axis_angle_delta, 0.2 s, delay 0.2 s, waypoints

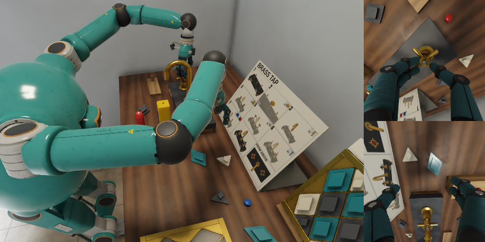R 557 -79 151, 0 0 -100, -100 -1 0, 104, tips 0 -61 146, 12 60 147, -12 60 147. L 557 307 143, -8 -6 -100, 69 71 -10, 19, tips 0 19 146, 12 -18 147, -12 -17 146. Base. Camera 342 -656 692, 15 74 -65, 98 -21 -2

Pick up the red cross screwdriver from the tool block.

right position: -0.1 0.0 0.0; rotation: -0.12 0.37 -0.92 0.4; thumb: 0.0 0.1 0.0; index: 0.0 0.0 0.0; middle: 0.0 0.0 -0.1
left position: 0.0 0.0 2.0; rotation: 0.30 -0.95 -0.03 1.0; gripper: 2.4; thumb: 0.0 0.3 0.0; index: 0.0 -0.3 0.0; middle: 0.0 -0.4 0.0
base: 0.0 0.0 0.0
